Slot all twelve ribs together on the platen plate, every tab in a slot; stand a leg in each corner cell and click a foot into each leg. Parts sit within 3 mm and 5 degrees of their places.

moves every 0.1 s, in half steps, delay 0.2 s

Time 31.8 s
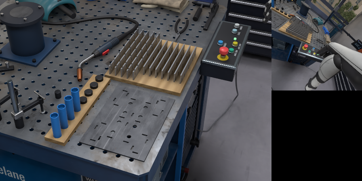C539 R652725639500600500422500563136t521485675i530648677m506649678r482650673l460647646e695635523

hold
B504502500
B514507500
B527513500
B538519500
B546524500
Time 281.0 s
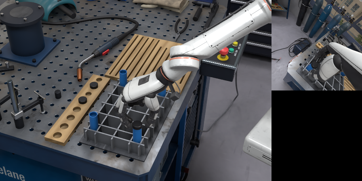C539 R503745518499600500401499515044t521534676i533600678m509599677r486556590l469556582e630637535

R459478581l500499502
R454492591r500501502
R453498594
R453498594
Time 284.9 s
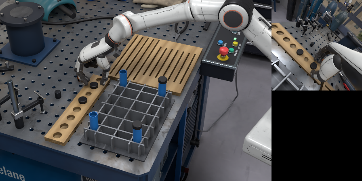C539 R458769602500600500401500514044t522534677i533600678m509599677r486557594l469555585e582671566

hold
R504504500
Rt500502500i500498500m500498500
Rt500505500i500496500m500496500
hold
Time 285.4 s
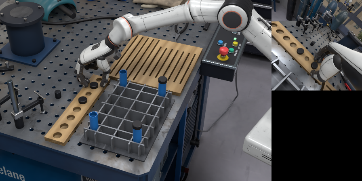C539 R458771602500600500401500514044t522534676i533599678m509599677r486557594l469555585e582671566

Ri500496500m500496500
R502504499t500505500i500496501m500496501
Rt500505500m500496501
Rt500505500i500495500m500496500
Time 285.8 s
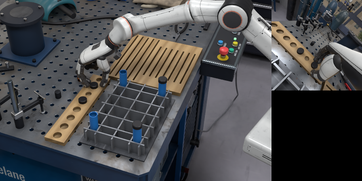C539 R458771602500600500401500514036t522536677i533595678m509593678r486557594l469555585e582672566

Rt500505500i500493500m500494500
Rt499505500m500494500
Rt499500500i500498500m500495500
Rt500510497i499494498m500496498r499500499l501501498
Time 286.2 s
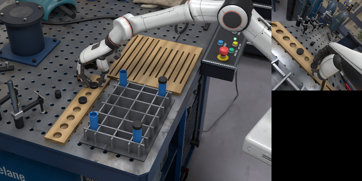C539 R458770602499600500401499514027t522541677i534590679m509588679r486557594l469555585e582671566

Rt502520494i499489496m500492496r500500496l501501496
Rt503529491i498485495m499489494
Rm499488494r500500496l501501496
Rt503528491i497485495m499488495r500500496l501501496
Rr500500496
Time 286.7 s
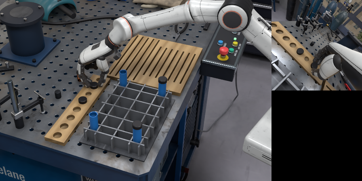C539 R458771602499600500401499514024t521543676i534589678m509587677r486557590l470556581e582671566

Rr500501496l500501497
Ri498484495r500501496l500501497
R504498500
R506492500r499501496l500501497
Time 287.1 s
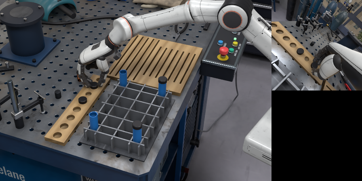C539 R458771602499600500401499514023t521543676i534589678m508586677r486557585l470558577e582671566

R504480500
R502464499
R502442499r500502498l500501498
R504420500
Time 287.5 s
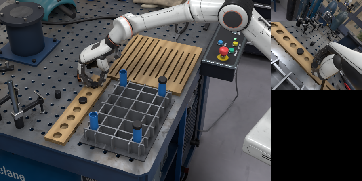C539 R458768602500600500401500514023t521543676i535589678m508586677r486558581l469559574e583670566

R513402499
R526400496r499502499
R553414488
R581434481
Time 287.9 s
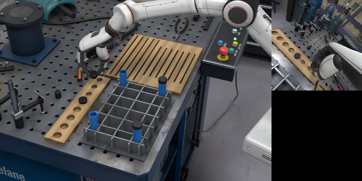C539 R460751601499600500401499514023t521543676i535589678m508586677r486560579l469560572e588663564

R596460477
R601482478
R589498480
R565504485
